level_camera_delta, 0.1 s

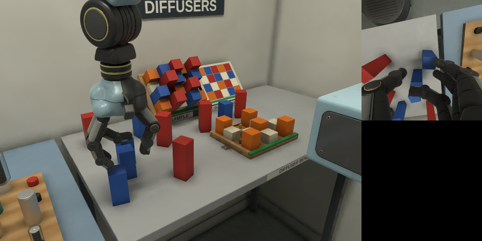R -138 303 530, -4 100 6, -94 -2 -35, 65, tips 0 -49 175, 30 37 178, 0 38 178, -30 -17 149. Base. Camera 1286, -1 40 92, 100 2 0

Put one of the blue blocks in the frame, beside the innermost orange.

R485508481500501500499t500500500i500499500m500500499r500500499
